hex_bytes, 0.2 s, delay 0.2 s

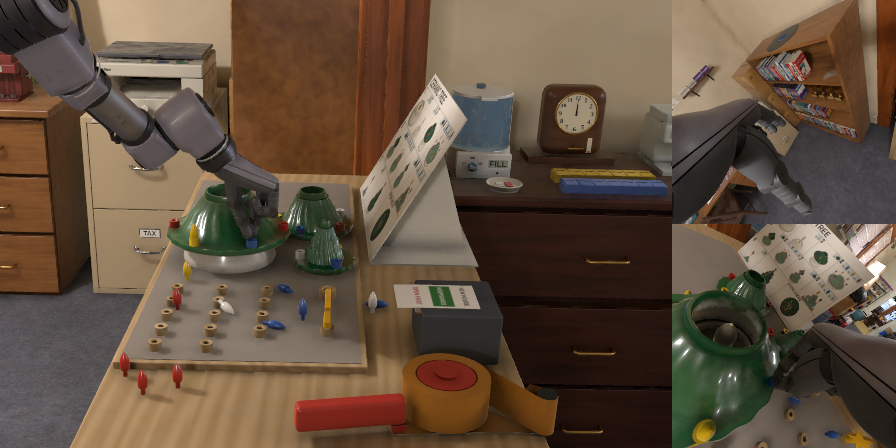R -124 484 1285, 3 100 -3, 86 -1 51, 0, tips 15 40 125, 21 52 126, 5 43 74, -11 40 66, -27 37 59. L -759 -29 1961, 0 100 0, -50 0 -87, 96, tips 15 12 123, 26 -105 124, 5 -106 125, -16 -106 122, -40 -102 103. Base. Camera 1439, 1 34 94, 100 -3 0

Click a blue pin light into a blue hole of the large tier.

80280081B800800800FFF8078167F98007E37F38008017EA7FF8017EA8008007EF800800800800800800000800800800800800800800800800800800800800800800800800800
